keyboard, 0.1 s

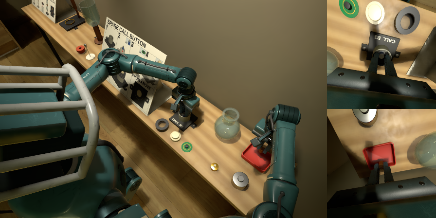R 308 744 344, -1 100 0, -69 0 72, 13. L 33 765 535, -3 100 0, -69 -2 72, 18. Base. Camera 817, -6 81 59, 100 8 0

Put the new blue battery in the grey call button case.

R> x6 L> r3 s20 z8
